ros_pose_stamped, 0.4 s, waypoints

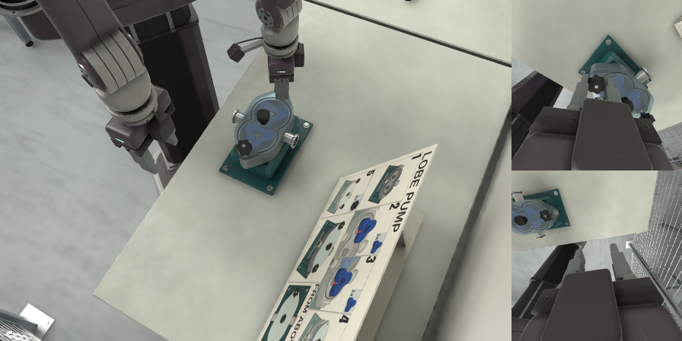R 415 -74 292, 0 0 -100, 65 -76 0, 49. L 267 207 134, 0 -1 -100, 93 -36 0, 31. Base. Camera 852 -23 943, -46 11 -88, 38 92 -8
right_pose: {position: {x: 0.4151, y: -0.0736, z: 0.2920}, orientation: {x: -0.939, y: -0.344, z: -0.001, w: 0.000}}
right_gripper: {position: 0.0494}
left_pose: {position: {x: 0.2668, y: 0.2071, z: 0.1339}, orientation: {x: 0.826, y: 0.564, z: -0.001, w: 0.003}}
left_gripper: {position: 0.0314}
base: {forward: 0.0000, left: 0.0000, turn_left: 0.000}

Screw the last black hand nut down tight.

right_pose: {position: {x: 0.4149, y: -0.0735, z: 0.2921}, orientation: {x: -0.939, y: -0.344, z: -0.001, w: 0.000}}
left_pose: {position: {x: 0.2670, y: 0.2073, z: 0.1344}, orientation: {x: 0.853, y: 0.523, z: -0.001, w: 0.003}}
left_gripper: {position: 0.0266}
base: {forward: 0.0001, left: 0.0001, turn_left: 0.000}
